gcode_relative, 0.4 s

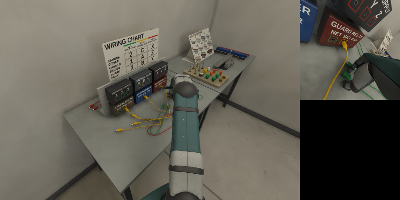R 675 -414 15, 0 0 -100, 82 -58 0, 16, tips 15 25 124, 15 68 125, 6 43 74. Base. Head -29 41. Camera 14 133 708, 66 -36 -66, -48 -88 0

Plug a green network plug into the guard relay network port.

G91 G1 X0.1 Y0.0 Z1.9 A0.0 B0.0 C0.0 S10.2
M100 (thumb) 0.2 4.1 0.0
M100 (index) 0.0 -5.3 0.4
